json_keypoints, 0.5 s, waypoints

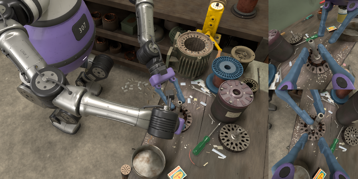R 677 -284 90, 7 55 -83, 100 -5 5, 33. L 666 -207 92, 72 -55 -42, -60 -80 0, 29. Camera 705 -683 794, -23 54 -81, 93 38 -1
{"right": {"points": [668.4, -349.5, 190.0, 650.8, -282.6, 88.4, 703.2, -285.4, 91.1]}, "left": {"points": [579.2, -141.7, 142.7, 651.2, -227.1, 92.4, 681.1, -187.7, 92.6]}}

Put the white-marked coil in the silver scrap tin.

{"right": {"points": [668.3, -349.6, 190.2, 650.7, -282.6, 88.7, 703.1, -285.5, 91.4]}, "left": {"points": [593.2, -154.2, 143.1, 666.5, -238.1, 92.9, 694.7, -200.5, 93.0]}}
